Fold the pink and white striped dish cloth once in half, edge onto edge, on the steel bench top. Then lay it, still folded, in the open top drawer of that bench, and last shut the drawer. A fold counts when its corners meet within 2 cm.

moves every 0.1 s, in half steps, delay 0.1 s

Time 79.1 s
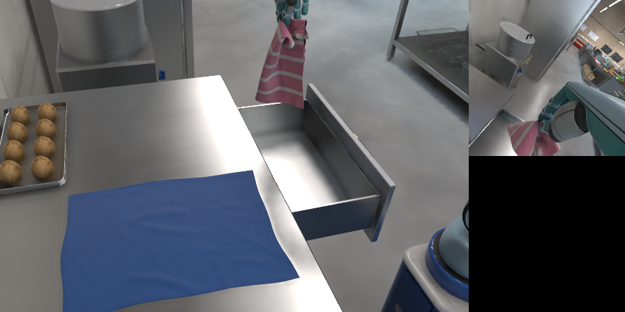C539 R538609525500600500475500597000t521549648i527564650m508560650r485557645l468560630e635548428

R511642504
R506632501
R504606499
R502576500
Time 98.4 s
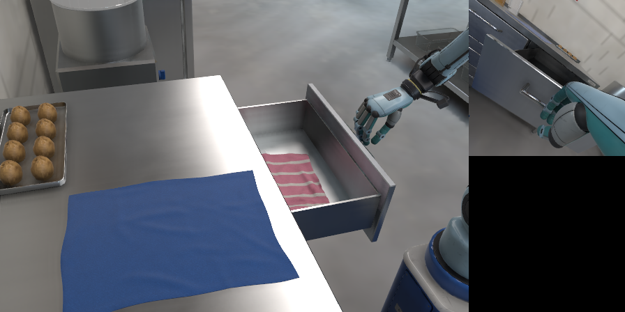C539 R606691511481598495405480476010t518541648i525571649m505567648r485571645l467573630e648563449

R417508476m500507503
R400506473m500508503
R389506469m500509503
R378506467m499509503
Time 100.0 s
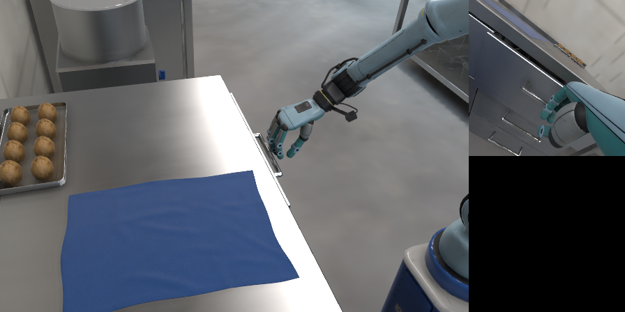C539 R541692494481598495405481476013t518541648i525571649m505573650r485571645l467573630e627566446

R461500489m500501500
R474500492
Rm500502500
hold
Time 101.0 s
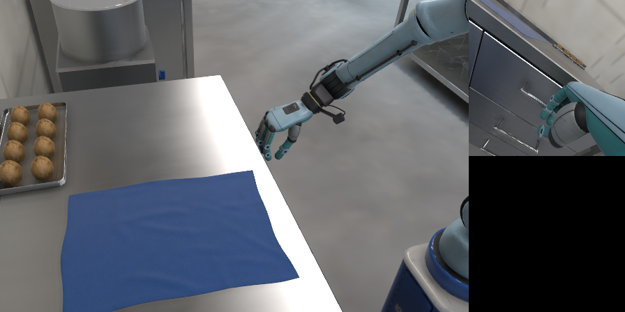C539 R534691492480598495405480477010t518541648i525571649m505567648r485571645l467573630e624566447

R551498511t500495500i500505500m499517503r500505500l500505500
R572492518t500492500i500508500m500518501r500508500l500508500
R587476523t500489500i500510500m500511499r500510500l500510500
R587460523t500489500i500511500m500504498r500511500l500511500
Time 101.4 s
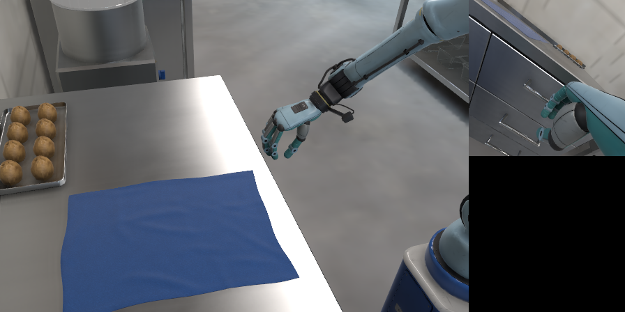C539 R541691494480598495405480476029t518535648i525577649m505587651r485577645l467580630e627566446

R574434519t500489500i500511500m500502498r500511500l500511500
R560416516t500489500i500511500m500504499r500511500l500511500e549472453
R547404512t500490500i500509500m500506500r500509500l500509500
R539400511
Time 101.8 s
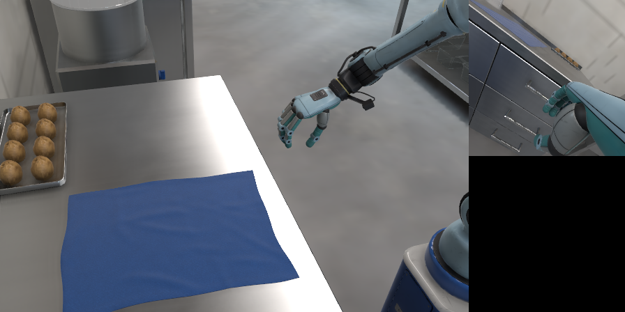C539 R553682497480598495405479476051t518522648i525591649m505591649r485591645l467594630e634562442

R530414509
R523434506
R515460503
R506480501
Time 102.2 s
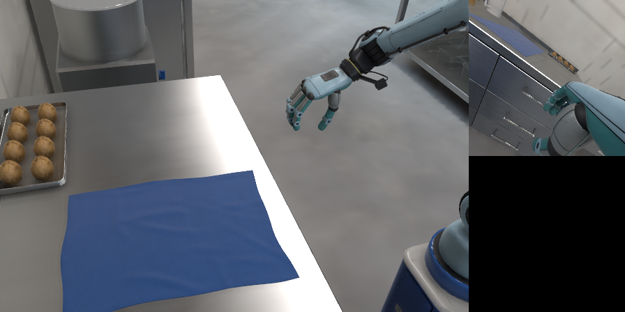C539 R557669498480598495405480476059t518517648i525594649m505594649r485595645l467597630e640558434

hold
R500498500
hold
hold
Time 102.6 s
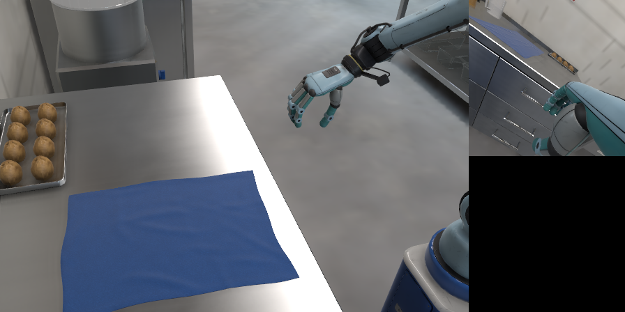C539 R558667498481598495405480476059t518517648i525594649m505594649r485595645l467597630e640557433

hold
hold
hold
hold
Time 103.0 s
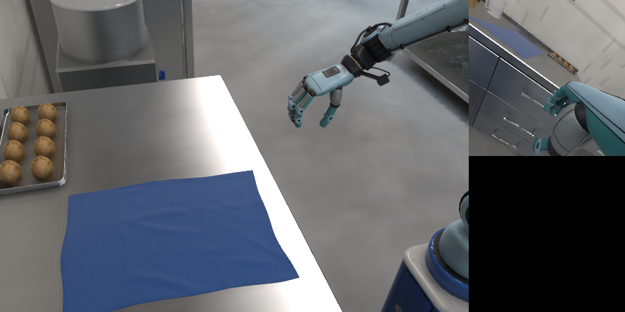C539 R558667498481598495405480476059t518517648i525594649m505594649r485595645l467597630e640557433

hold
hold
hold
hold
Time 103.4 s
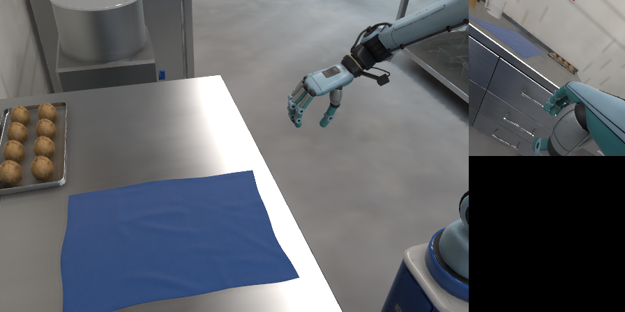C539 R558667498481598495405480476059t518517648i525594649m505594649r485595645l467597630e640557433

done
